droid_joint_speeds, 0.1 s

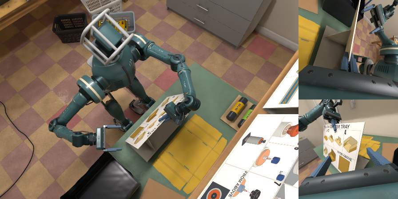R joints -26 58 52 130 -63 56 -31, 377 -299 1034, 65 72 -24, 74 -67 -1, 110. L joints 104 3 -85 45 -39 94 -30, 491 -82 1064, -41 -58 -71, -87 0 49, 3. Torso joints 285. Base. Camera 698 -350 2038, -32 29 -90, 74 67 -4

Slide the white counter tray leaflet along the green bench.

[0.00, 0.02, 0.00, 0.03, -0.02, -0.02, 0.04, 0.00, 0.02, 0.54, 0.04, 0.50, 0.03, -0.03, 0.17, 1.00, 0.000, 0.000, 0.000, 0.00]
